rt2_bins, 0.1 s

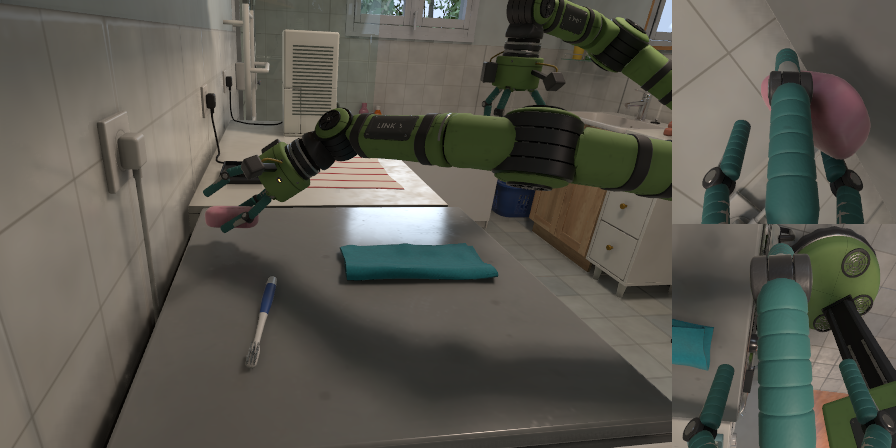R 453 38 179, 0 0 -100, 0 -100 0, 102. L 748 504 69, 65 48 -59, -47 -35 -81, 64. Camera 212 927 338, 54 -74 -40, -80 -60 5

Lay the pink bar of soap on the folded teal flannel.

0 128 128 128 128 128 128 0 116 123 133 128 128 128 118
